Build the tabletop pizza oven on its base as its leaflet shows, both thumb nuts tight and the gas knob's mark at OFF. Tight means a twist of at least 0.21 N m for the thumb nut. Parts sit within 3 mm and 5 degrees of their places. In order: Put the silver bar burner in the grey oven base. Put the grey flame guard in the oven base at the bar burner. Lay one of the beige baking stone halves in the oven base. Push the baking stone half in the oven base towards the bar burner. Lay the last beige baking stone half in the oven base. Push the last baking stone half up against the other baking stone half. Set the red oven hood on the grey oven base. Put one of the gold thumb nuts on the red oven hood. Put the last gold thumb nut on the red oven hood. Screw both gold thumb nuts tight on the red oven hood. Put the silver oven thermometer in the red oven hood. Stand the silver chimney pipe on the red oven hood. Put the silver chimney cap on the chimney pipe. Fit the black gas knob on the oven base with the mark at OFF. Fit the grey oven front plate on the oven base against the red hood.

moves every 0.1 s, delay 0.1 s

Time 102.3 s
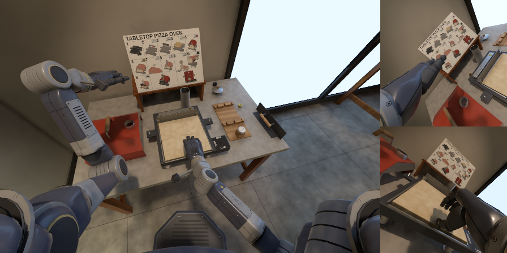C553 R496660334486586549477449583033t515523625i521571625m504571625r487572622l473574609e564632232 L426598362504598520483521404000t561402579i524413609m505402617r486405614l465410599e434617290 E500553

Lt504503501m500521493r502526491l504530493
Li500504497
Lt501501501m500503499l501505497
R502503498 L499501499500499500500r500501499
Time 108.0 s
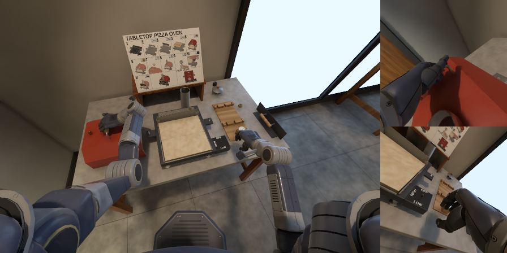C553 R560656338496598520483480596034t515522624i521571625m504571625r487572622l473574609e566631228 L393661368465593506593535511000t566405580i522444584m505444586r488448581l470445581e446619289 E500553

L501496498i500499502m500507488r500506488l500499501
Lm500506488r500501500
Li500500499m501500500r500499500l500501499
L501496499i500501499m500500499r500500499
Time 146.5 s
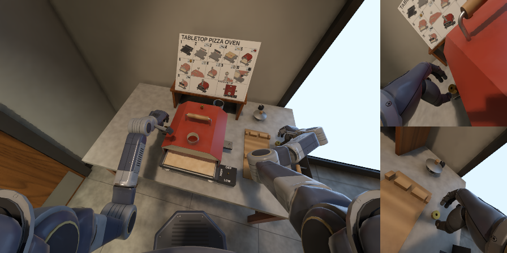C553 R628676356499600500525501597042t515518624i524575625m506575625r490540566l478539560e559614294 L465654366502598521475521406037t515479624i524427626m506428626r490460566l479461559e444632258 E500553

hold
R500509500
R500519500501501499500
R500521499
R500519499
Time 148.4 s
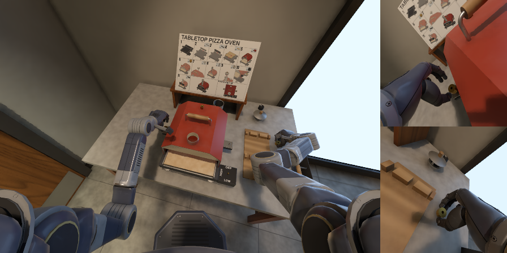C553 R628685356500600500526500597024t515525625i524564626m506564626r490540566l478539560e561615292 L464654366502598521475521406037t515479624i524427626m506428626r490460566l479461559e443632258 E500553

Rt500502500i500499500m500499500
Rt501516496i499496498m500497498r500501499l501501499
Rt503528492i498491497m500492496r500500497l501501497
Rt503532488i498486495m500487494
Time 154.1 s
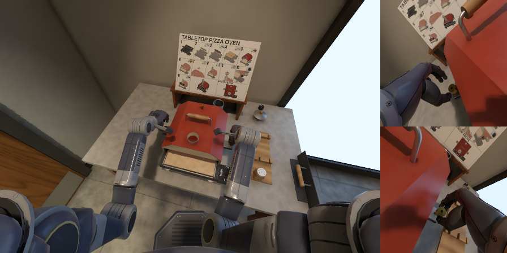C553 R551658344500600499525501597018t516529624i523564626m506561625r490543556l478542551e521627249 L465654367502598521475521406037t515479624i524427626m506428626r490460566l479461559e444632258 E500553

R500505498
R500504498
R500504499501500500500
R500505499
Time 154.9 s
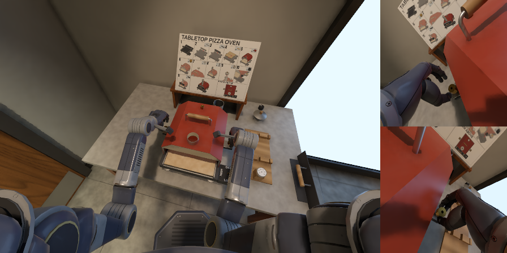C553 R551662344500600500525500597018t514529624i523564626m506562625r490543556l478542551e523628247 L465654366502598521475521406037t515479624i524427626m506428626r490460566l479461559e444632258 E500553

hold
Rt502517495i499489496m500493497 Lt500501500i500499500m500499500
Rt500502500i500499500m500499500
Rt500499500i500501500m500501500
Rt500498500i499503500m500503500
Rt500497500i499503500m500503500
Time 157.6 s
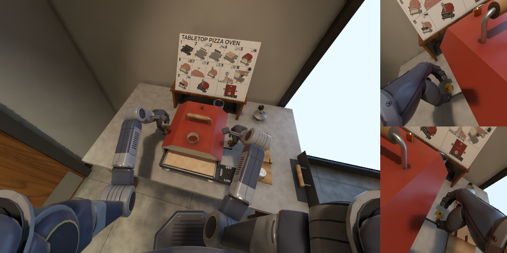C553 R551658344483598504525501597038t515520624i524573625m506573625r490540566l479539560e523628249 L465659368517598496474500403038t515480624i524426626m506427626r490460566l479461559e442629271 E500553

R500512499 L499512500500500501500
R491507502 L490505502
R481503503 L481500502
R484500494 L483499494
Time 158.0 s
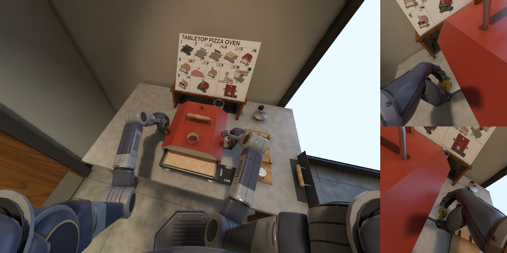C553 R547663345482598505526500597038t515520624i524573625m506573625r490540566l479539560e522628247 L460663369516599495474500403038t515480624i524426626m506427626r490460566l479461559e441629271 E500553

R492500485 L492499485
R501499486 L501498485
R509499491 L508499490
R518500493m499496499 L518500494i500503500
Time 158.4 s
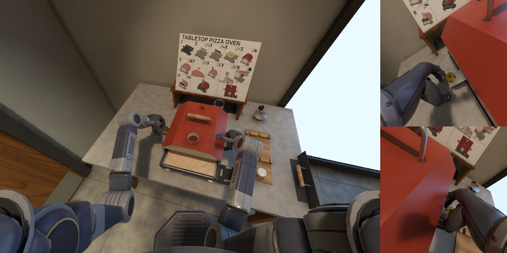C553 R546663341482598505526500597040t515520624i524573625m507578626r490540566l479539560e523628242 L459663364516599496475500403040t515480624i523423626m506427626r490460566l479461559e442630266 E500553

R525500492m498493498 L527500494i501505499
R527500492m498490498 L529500492i501507499
R524500493m499488497 L523500492i501509499
R515499497i498492499m500495499 L516500496i501505499
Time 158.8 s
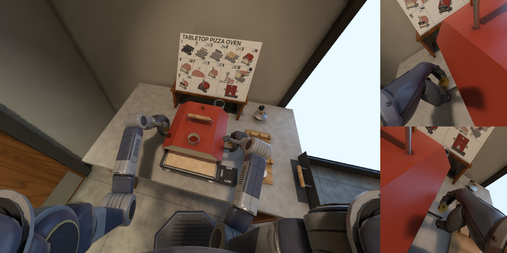C554 R554663339482598505526500597041t515520624i525580626m506573625r490540566l479539560e528630241 L468663363516599496475500403042t515480624i523427625m505420627r490460566l479461559e444631264 E500553

R505499505m500501500 L507500505i501500500m501508498
R500500514i500499500m500503501 L502500515
R500501520 L500501521i500497501
R500501520 L499500520m500499500
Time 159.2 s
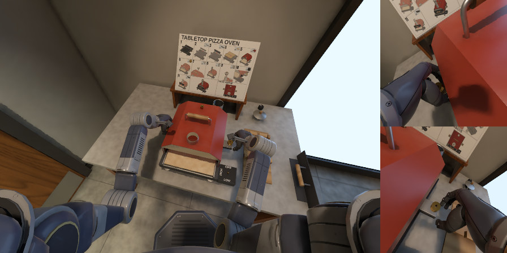C553 R557663344482598505526500597037t515520624i524573625m506572625r490540566l479539560e529630249 L470664368516599495474500403037t515480624i524428625m507428625r490460566l479461559e443629272 E500553

R498499515 L497499515
R493498506 L492498507
R488498501t502504500 L487498502t498494500
R488499501t504506500 L487498502t495492499
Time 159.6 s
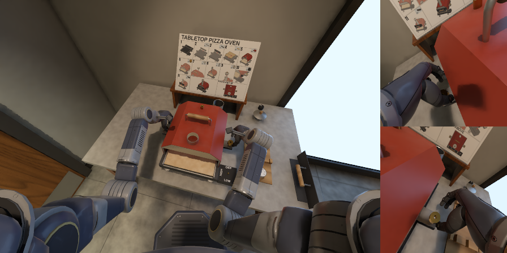C553 R554663349482598505526500597041t509517624i524573625m506573625r490540566l479539560e526629253 L468664372517598495474499403044t521486625i524427626m507427625r490460566l479461559e442627275 E500553

R489499502500500500500t507506500 L489498503t492491499
R488499503t510507500 L489498504t491489499
R486500503t512508500 L488498505t490487498
R483499503t514510500 L486498505t490484498
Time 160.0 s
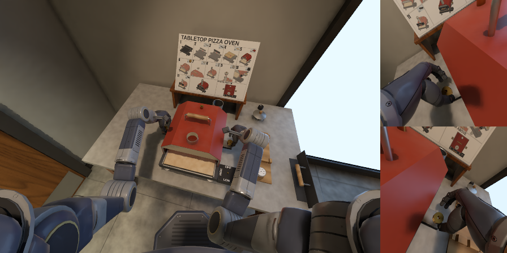C553 R552663349483598504526501597044t507514624i524573625m506573625r490540566l479539560e525629253 L465664373516599495474499403046t518488625i524427626m507427625r490460566l479461559e441627276 E500553

R483499502t514514499 L486499501t494483497
R489500492t508514498 L490500490t499491499
R493500480t498501500e511506476 L493500480t503503501
R496498477t494495501 L496498478t505507502
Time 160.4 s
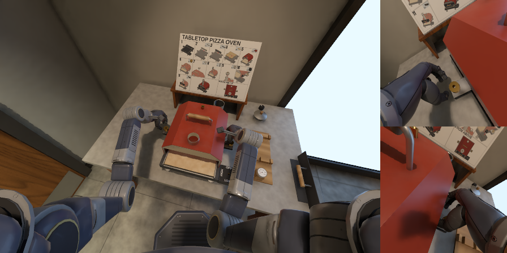C554 R547663346483598504526500597031t522526623i524573625m506573625r490540566l479539560e528630245 L461664370517598495474500403030t510472623i524427626m507427625r490460566l479461559e442629270 E500553

R497498481 L497498482t504507501
R501500488 L501500489
R507501492 L508502493t501502500
R516501493t499499500m500494499 L517501493i500505499
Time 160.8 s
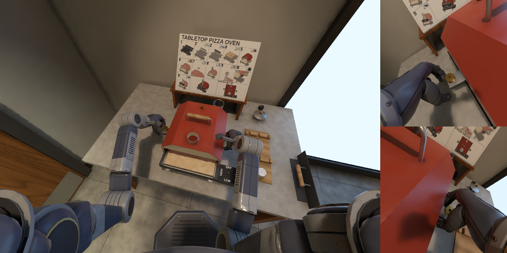C553 R546662341482598505525500597040t516521625i524573625m507580626r490540566l479539560e531631239 L460663365516599496475500403039t515479624i523422626m507427625r490460566l479461559e442630266 E500553

R525501492m499492499 L524500491i500506499
R527501491m498489498 L526499491499502500500i501509499
R523500492m498487498 L522499492i500511499
R514499499i497492499m499495499 L515500497i500507499
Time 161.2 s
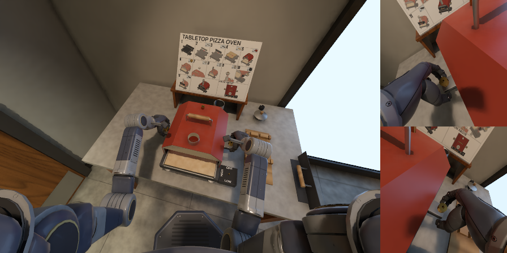C554 R554662339482598505525500597041t515520625i526580626m506572625r490540566l479539560e535632239 L467663363516599496475500403041t515480624i524427625m506420626r490460566l479461559e443631264 E500553

R505501505i498492499m500501500e518503506 L506500505i500499500m500508499
R501503511i499498500m501504501 L501499514m500505500
R500501518 L500500519i500496501m500502500
R500498520i501501500 L499500519m500499500
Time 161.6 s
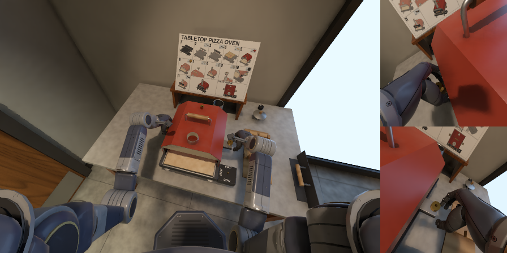C553 R557663344482598504526501597037t515520625i523572625m506573625r490540566l479539560e535632246 L470664368516599495474499403037t515480624i524428625m507429625r490460566l479461559e443629271 E500553

R498498517i501501500m500501500 L498500516
R494499509 L494499509
R489499503t502504500 L488499503m500499500
R487499501t504506500 L487500502t495492499
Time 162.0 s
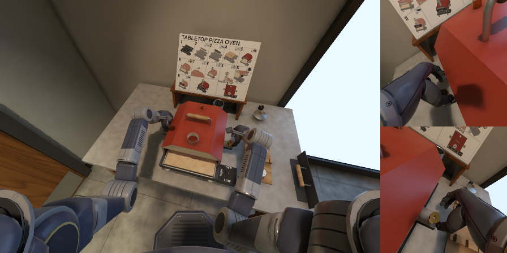C553 R555663349483598504526501597042t511516624i524573625m507573625r490540566l479539560e529630252 L468664372517598494474499404044t520486625i524427626m506427625r490460566l479461559e442627275 E500553

R489500501t507507500 L489500502t492491499
R489500503t510507500 L489499504t491489499
R487500504t512508500 L489499506t490487498
R483499504t515510500 L487499505t490485498
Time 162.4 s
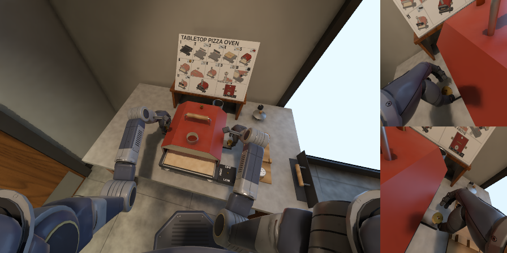C553 R552663350483598504526501597045t506513624i524573625m507573625r490540566l479539560e529630253 L464664373516599494474499403046t516488625i524427626m506427625r490460566l479461559e441627276 E500553

R481499503t517513499 L486498503t493483497
R486499495t513517498 L489499493t499488498
R492500482t501505499 L493499481t503502501
R496498477t494497501e522507475 L496498477t505507502
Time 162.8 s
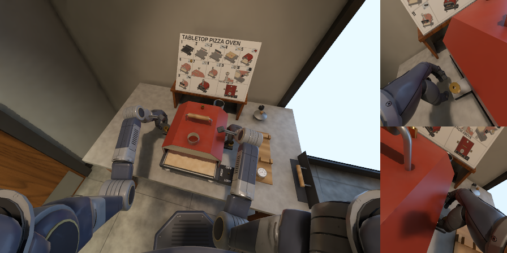C554 R547663346483598504526500597032t522526623i524573625m507573625r490540566l479539560e534632244 L460664369517598495474499403030t510472623i524427626m506427625r490460566l479461559e441628271 E500553

R498498480t493494501e520504480 L496497480
R500500487e513502488 L499499487t502504501
R506501492e504500495 L506501492t501502500
R514501493t499499500m499495499e497500498 L516501493i501504499
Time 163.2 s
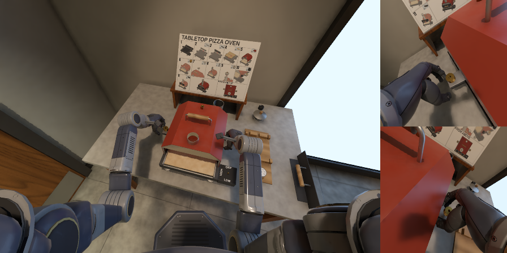C553 R547662341482598505526500597040t516521624i524573625m508578626r490540566l479539560e540633239 L459663364516599496475500403039t515479625i523423626m506427625r490460566l479461559e442630266 E500553

R522500492e498500500 L525500492i501505499
R525501491m498491498e502501500 L528500490i501508499
R523501491m499490498 L524499492i501509499
R515499498i498493499e513502503 L517500496m501508499
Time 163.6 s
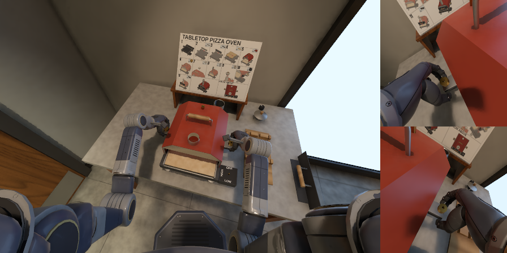C553 R554662339482598505526500597041t515520624i525579626m506573625r490540566l479539560e540633238 L467663362516599496475500403042t515479624i524427625m506419626r490460566l479461559e443631264 E500553

R507500504i498492499m500501500e519502505 L508500504i500499500m500510498
R502503509i499498500m500503501e487498516 L503500514
R499502517i500501500e458493530 L502500520i500496501m500504499
R498499521e463491532 L500500520i500497501m500499500
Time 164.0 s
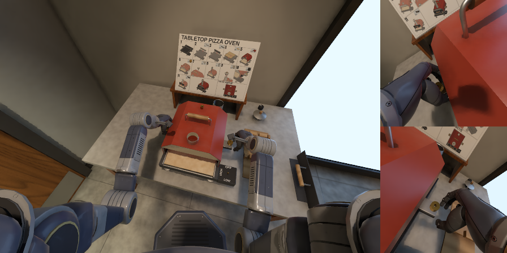C553 R556663343482598504526501597037t515520624i523572625m506573625r490540566l479539560e535632247 L470663367516599495474500403036t515479624i524428625m506429625r490460566l479461559e443629271 E500553

R499498517e479492524 L498500517m500498501
R495498508e490496511 L494499509
R489498502e496499500 L488498502i500501500
R487499501t503506500e497500497 L487499501t496494499m500499500
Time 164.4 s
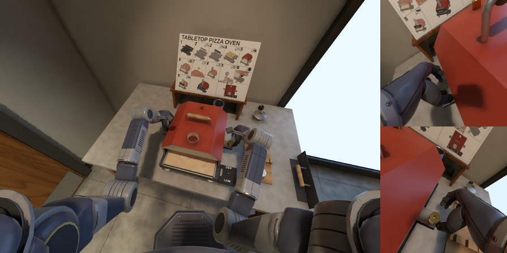C553 R555663349482598504526501597042t511516624i524573625m506573626r490540566l479539560e529630252 L469664372517598494474499404043t520484625i524426626m506427625r490460566l479461559e442627275 E500553

R488500502t507506500 L488499502t493493499
R488499503t509507501 L488499504t491492499
R486499504t512508501 L487499505t489491499
R483499503t514510500 L485499505t488488498
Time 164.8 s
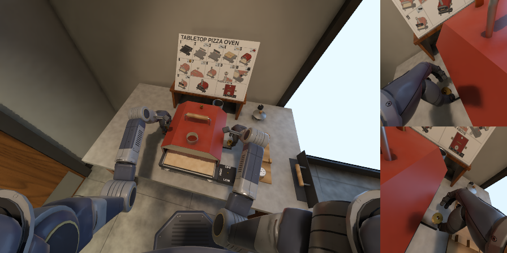C553 R552662350483598504526501597046t506513624i524573625m506573626r490540566l479539560e528630253 L465664373516598494474499403046t520488625i524427626m506427625r490460566l479461559e441627276 E500553

R481499502t516514500 L484499504t489485498
R486500493t512517498 L487499494t496487498
R492502481t501504499 L492500483t502499500
R497499482t495496500 L497498483t505505501
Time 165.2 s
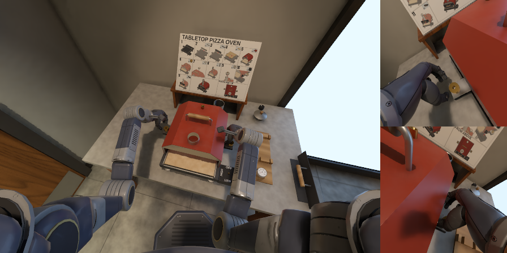C554 R547663345483598504526500597031t522527624i524573625m506573626r490540566l479539560e534632243 L461664369517598495474499403032t509473623i524427626m506427625r490460566l479461559e441628271 E500553

Rt493494501 L500498491t505506501
hold
hold
Lt501501500
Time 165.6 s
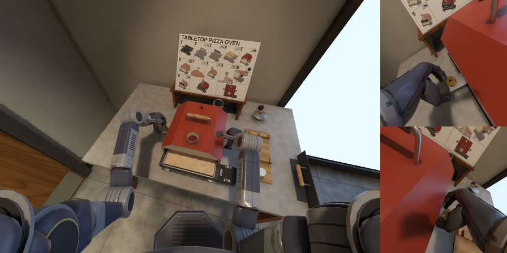C553 R546662345482598505526500597037t515521625i524573625m506573626r490540566l479539560e535632243 L460664368516599495474500403037t514479624i524427626m506427625r490460566l479461559e441629271 E500553

hold
hold
R501500497
L500499498
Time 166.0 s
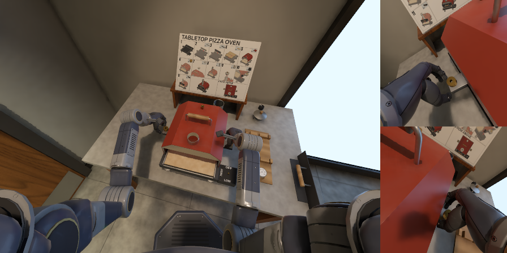C553 R546662344482598504526500597037t515521625i524573625m506573626r490540566l479539560e536632243 L460664368516599495474500403038t515480624i524427626m506427625r490460566l479461559e441629270 E500553

hold
hold
hold
R500499499e506501500
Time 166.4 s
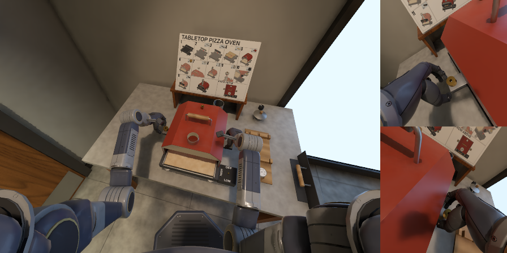C553 R546663344482598504526500597037t515521625i524573625m506573626r490540566l479539560e536632242 L460664368516599495474500403038t515480624i524427626m506427625r490460566l479461559e441629270 E500553

Re516503499
Re519503498
Re516502499
Re512501499
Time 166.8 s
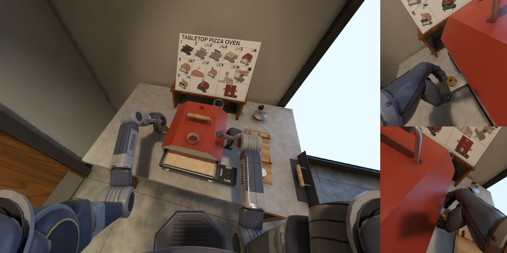C553 R546663344482598504526500597037t515521625i524573625m506573626r490540566l479539560e544633242 L460664368516599495474500403038t515480624i524427626m506427625r490460566l479461559e441629270 E500553

hold
Re507501500
hold
Re505500500
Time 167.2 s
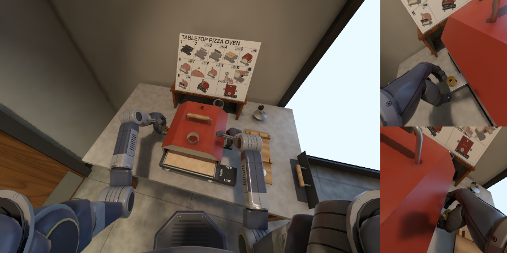C553 R546663344482598504526500597037t515521625i524573625m506573626r490540566l479539560e547634241 L460664368516599495474500403038t515480624i524427626m506427625r490460566l479461559e441629270 E500553

R499499499
hold
Re504501501
hold
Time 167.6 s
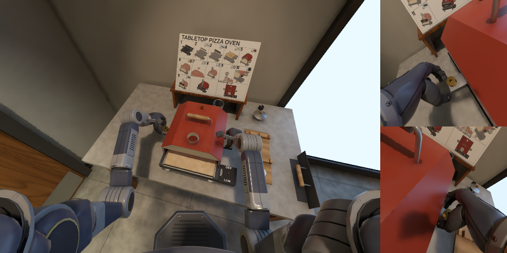C553 R546663344482598504526500597037t515521625i524573625m506573626r490540566l479539560e549634241 L460664368516599495474500403038t515480624i524427626m506427625r490460566l479461559e441629270 E500553

hold
R497499493 L498499493
R497499487 L497499487
R501499488 L501499488
